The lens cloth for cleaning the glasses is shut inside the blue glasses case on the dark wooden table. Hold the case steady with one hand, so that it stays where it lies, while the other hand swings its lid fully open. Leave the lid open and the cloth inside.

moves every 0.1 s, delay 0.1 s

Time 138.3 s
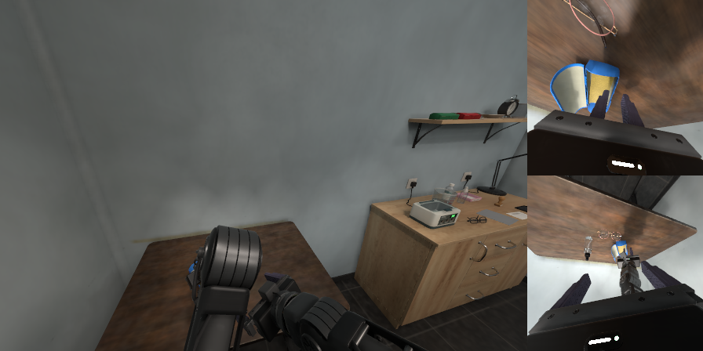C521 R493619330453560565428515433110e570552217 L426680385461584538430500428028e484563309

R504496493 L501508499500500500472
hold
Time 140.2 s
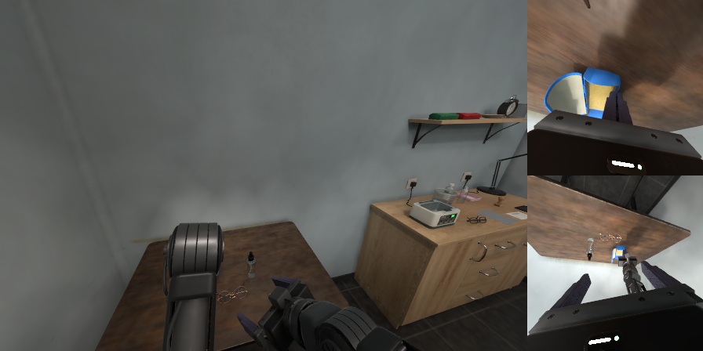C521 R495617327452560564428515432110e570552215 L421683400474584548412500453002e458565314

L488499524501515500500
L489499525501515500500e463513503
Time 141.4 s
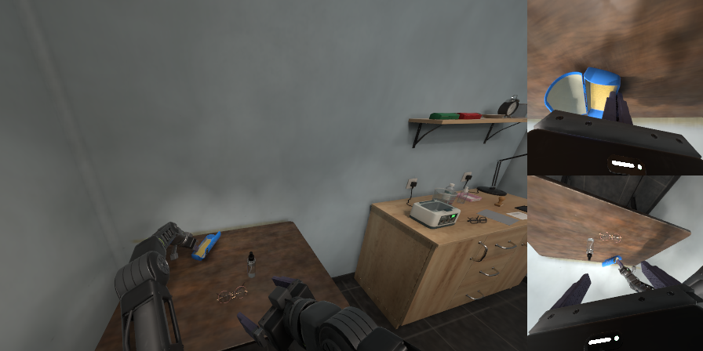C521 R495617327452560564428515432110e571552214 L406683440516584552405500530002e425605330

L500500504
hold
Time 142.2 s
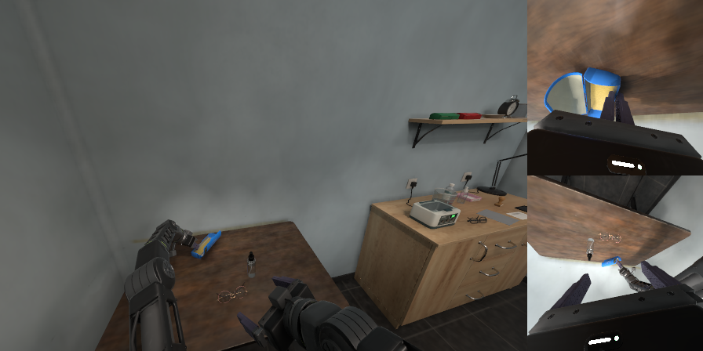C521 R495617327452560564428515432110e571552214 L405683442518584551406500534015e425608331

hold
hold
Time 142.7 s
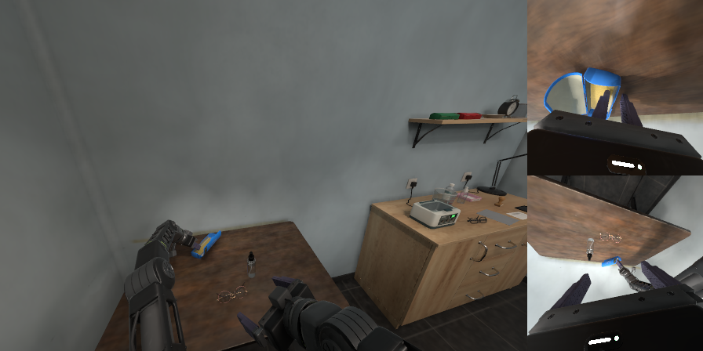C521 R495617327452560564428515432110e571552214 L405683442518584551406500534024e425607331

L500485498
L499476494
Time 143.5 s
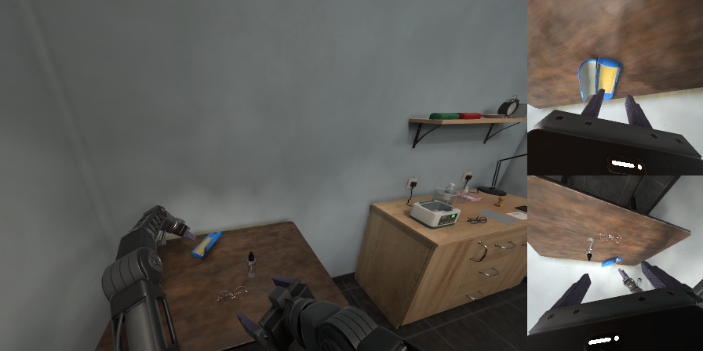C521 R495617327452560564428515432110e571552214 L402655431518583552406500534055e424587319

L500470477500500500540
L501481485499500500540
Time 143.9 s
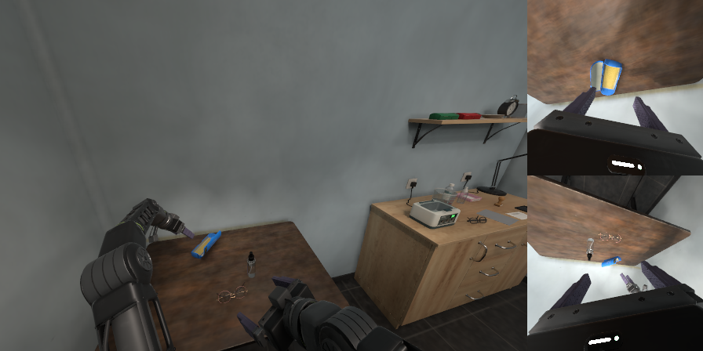C521 R495617327452560564428515432110e571552214 L402646425518584552406500533091e426579314

hold
hold
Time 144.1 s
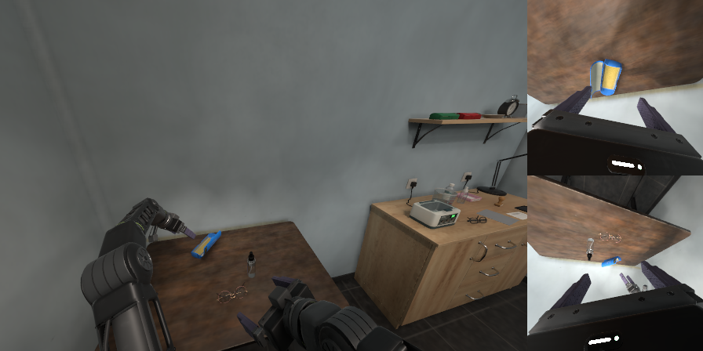C521 R495617327452560564428515432110e571552214 L402646425518584551406500533109e426580314

hold
hold
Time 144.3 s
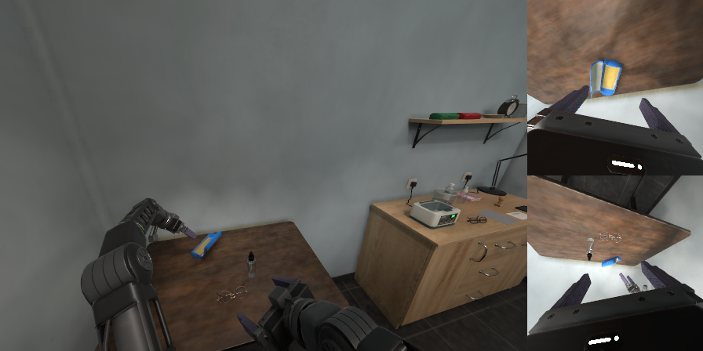C521 R495617327452560564428515432110e571552214 L402646425518584551406500533110e426580314

hold
hold
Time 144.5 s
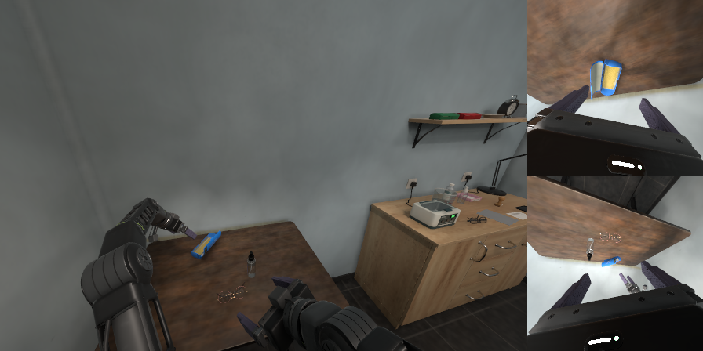C521 R495617327452560564428515432110e571552214 L402647425518584551406500533110e426580314

hold
hold
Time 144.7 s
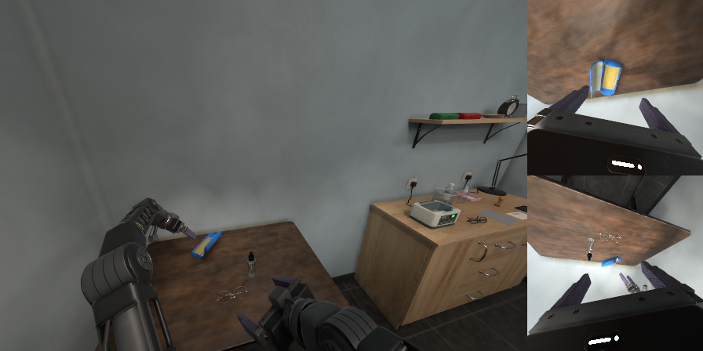C521 R495617327452560564428515432110e571552214 L402647425518584551406500533110e426580314

hold
hold
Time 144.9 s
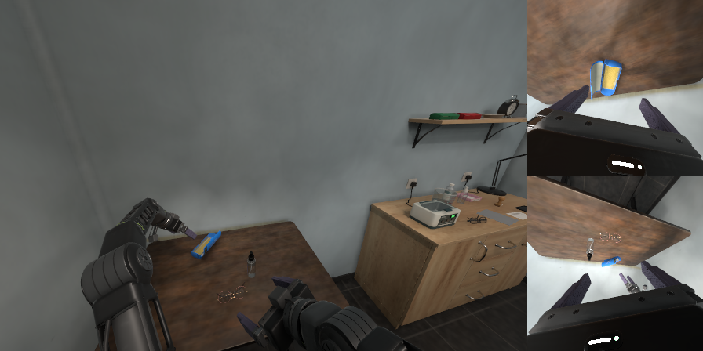C521 R495617327452560564428515432110e571552214 L402647425518584551406500533110e426580314

done
